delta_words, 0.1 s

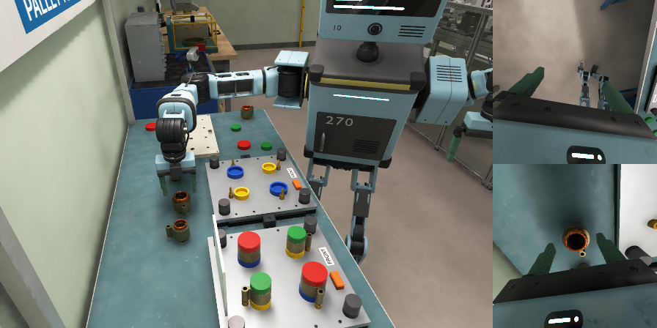R -210 630 815, 0 100 0, 98 0 18, 78. L 592 462 719, 0 100 0, -96 0 27, 110. Base. Camera 1589, 0 55 84, 100 0 0

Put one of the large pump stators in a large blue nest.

R right 1 down 20 near 2 tipaway 0 L right 0 B500500500
